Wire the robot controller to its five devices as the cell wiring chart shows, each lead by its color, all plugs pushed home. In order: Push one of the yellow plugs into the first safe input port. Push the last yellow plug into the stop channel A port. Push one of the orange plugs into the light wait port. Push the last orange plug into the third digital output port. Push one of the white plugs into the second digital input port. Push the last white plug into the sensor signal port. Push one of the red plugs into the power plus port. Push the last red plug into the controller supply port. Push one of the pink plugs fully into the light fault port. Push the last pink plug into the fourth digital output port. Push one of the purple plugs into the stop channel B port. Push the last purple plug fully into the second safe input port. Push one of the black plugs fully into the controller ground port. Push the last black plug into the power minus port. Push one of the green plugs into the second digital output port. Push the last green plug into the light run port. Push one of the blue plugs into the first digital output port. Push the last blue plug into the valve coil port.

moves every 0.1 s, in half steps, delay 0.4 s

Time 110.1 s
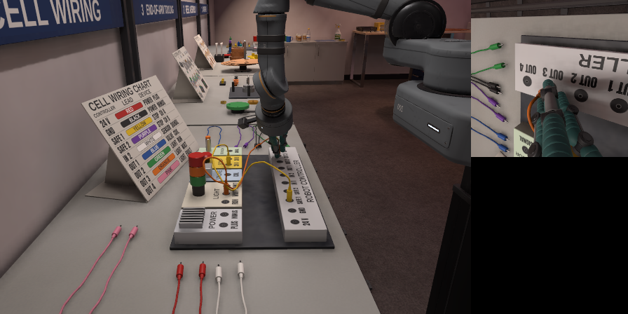C521 R528602517514582556571531437016e526483474

hold
hold
R500506500
R500498500
R500496498
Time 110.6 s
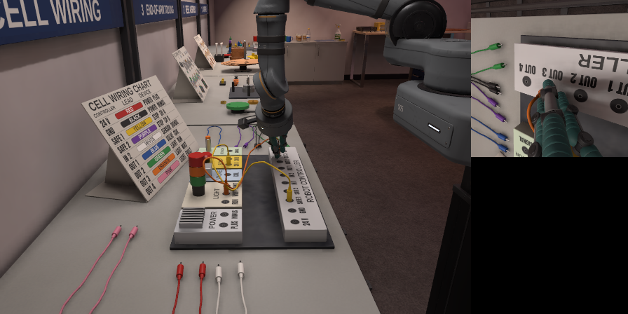C521 R528602517513582556571531437016e526484474

hold
hold
R500496498500500500512
hold
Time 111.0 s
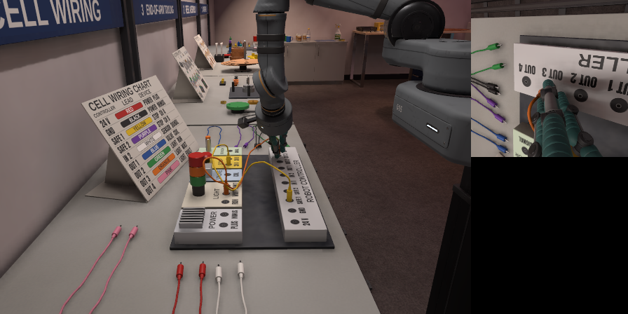C521 R528602517514583555571530437016e527482475

hold
hold
R500502500
hold
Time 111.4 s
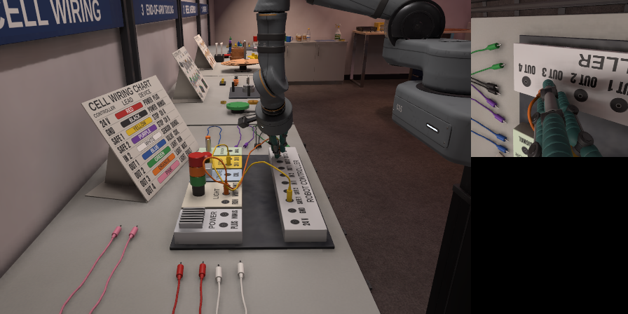C521 R528602517513583554571530437018e527482475

R498496498
R498484489
R495470481500502498500
R492456474498502498500
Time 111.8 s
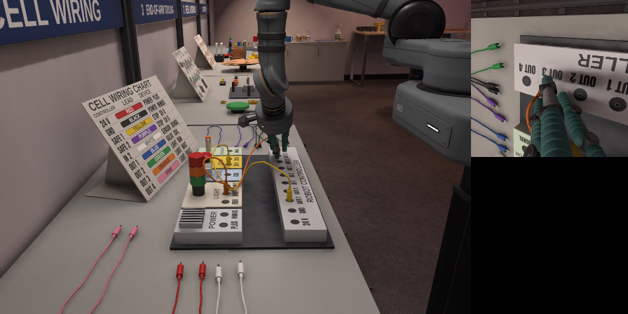C521 R528601517513583555571530437027e527482475

R491440468497502495500
R492422464497500495500
R487418457497492493500e519424458
R483424445496482489500e520434449
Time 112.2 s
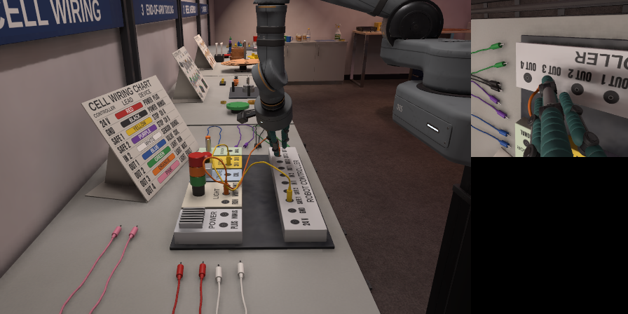C521 R527595513514583554571529436028e527476471

R482442438492476485500e510450449
R480464436493472481500e498470449
R480480436493470481500
R482488438493470481500
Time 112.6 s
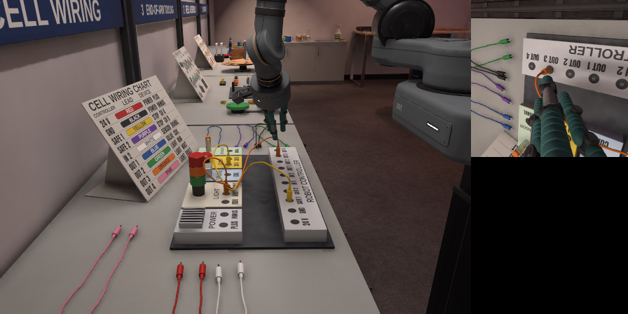C521 R525580505514584552575525439028e529463465

R483492443493470483500
R480494446493470483500
R482496448493470483500
R482498448493468483500
